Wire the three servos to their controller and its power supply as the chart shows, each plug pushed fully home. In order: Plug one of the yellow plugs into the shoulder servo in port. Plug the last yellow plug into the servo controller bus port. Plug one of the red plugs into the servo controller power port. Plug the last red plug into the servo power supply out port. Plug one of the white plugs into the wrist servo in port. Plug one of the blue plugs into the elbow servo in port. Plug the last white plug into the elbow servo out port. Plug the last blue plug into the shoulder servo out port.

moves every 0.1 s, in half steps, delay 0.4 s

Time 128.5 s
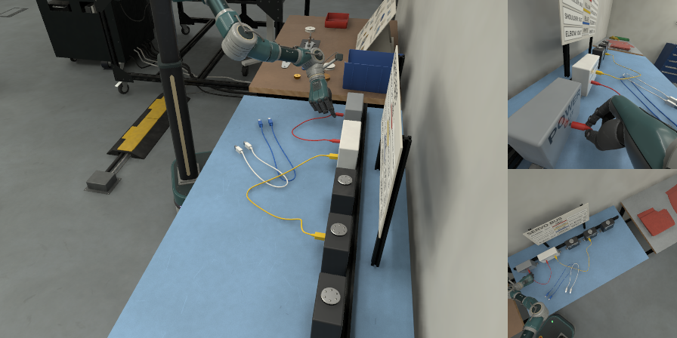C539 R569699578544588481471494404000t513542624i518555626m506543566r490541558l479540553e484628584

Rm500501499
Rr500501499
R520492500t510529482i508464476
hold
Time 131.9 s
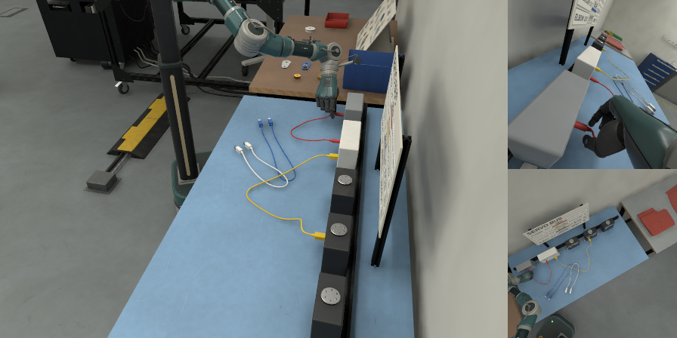C539 R569698577511599489466494406008t515530624i516562625m507543574r490540566l478540559e496626591

hold
R496496501t500502500i500499500
R496494501t500506500i500496500
R497494500i500496500
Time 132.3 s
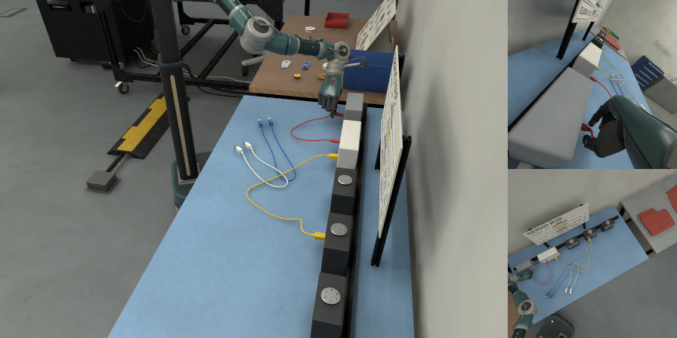C539 R570698577502600492464493407008t515530624i516562625m507543574r490540566l478540559e498626594

Rt500505500i500495500
Rt500505500i500495500
Rt500505500i500495500
Rt500502500i501495500
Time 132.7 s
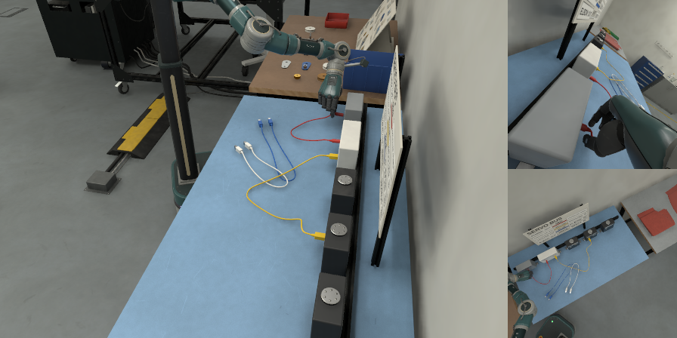C539 R569697577502600492465493407003t515534625i516560625m507543574r490540566l478540559e498626593

Rt501511497i502489497m500500499
R500500500t503521492i504479492m500500497r500500497l501500498
R503502500t503529487i505472486
R507502502m500500497r500500497l501500497
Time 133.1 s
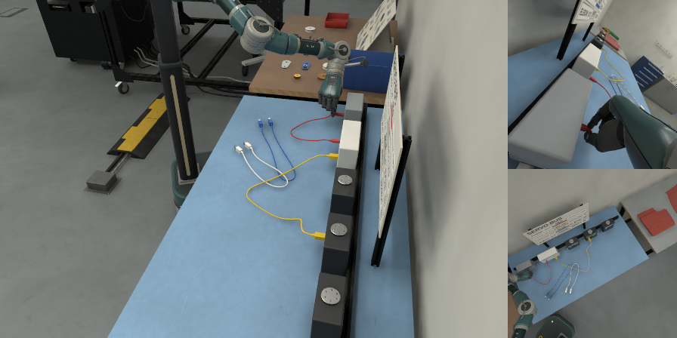C539 R570697577502600492465493407000t515538625i516556626m506543574r490540566l478540559e498626593

R507500502m500500497r500500497
Rm500500497l500500498
R504498502m500500497r500500497l500500498
hold
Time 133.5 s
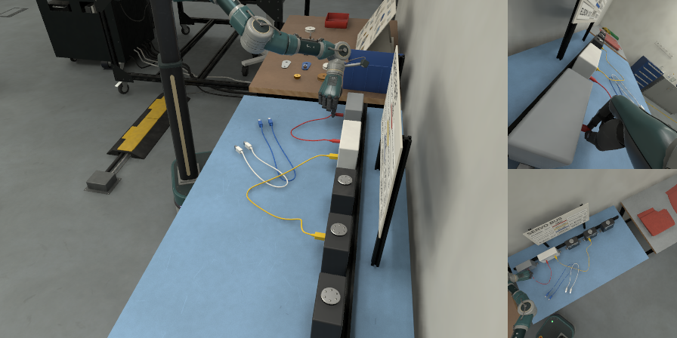C539 R570698577502600492464493407000t513540624i516555626m507543571r490540563l479540557e499626594

Rt506525489m500500497r500500497l500501498
Rt507529486i506468483m500500497r499501498l500501498
R507496504t508537479i508460475l500501498
R510496507t509538478i509459474m500501498r500501499
